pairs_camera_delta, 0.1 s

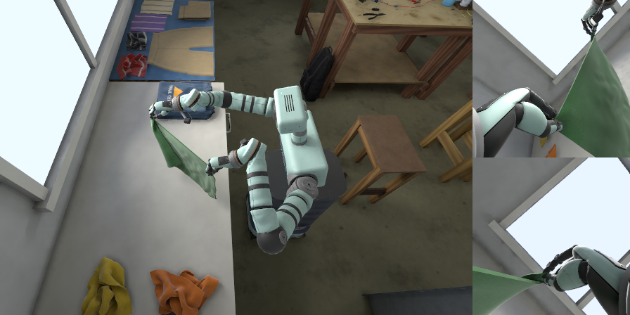R -356 -175 1033, -61 45 65, -79 -28 -55, 0, tips 11 39 103, 19 48 104, 3 39 103. L -95 55 911, -37 54 76, 92 8 39, 0, tips 14 -29 105, 18 -42 105, 3 -39 105. Base. Camera 1932, 6 -53 -85

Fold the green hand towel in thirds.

R: position x=-13 y=+20 z=-13 rotation rx=-0.3 ry=-3.7 rz=-1.3 thumb thumb_x=+7 thumb_y=+30 thumb_z=-20 index index_x=-3 index_y=-20 index_z=-10 middle middle_x=+1 middle_y=-6 middle_z=-4 | L: position x=+14 y=-5 z=+4 rotation rx=+0.6 ry=+1.7 rz=-2.2 thumb thumb_x=+5 thumb_y=-38 thumb_z=-22 index index_x=-5 index_y=+26 index_z=-16 middle middle_x=+1 middle_y=+10 middle_z=-7 | base forward=+0 left=+0 turn_left=+0.0
